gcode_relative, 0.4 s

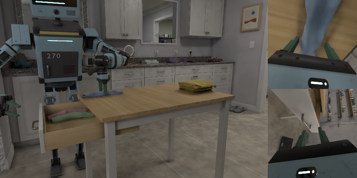R 540 -281 740, 62 74 -26, 11 25 96, 40. L 495 203 781, 0 0 -100, -100 0 0, 87. Base. Camera 1630 -150 1017, -87 45 -18, 46 89 -1

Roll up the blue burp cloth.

T1 G91 G1 X3.2 Y-4.1 Z-31.1 A-0.4 B-4.9 C0.7 S39.9
T2 G91 G1 X0.6 Y-1.0 Z-5.5 A0.0 B0.0 C0.0 S82.4
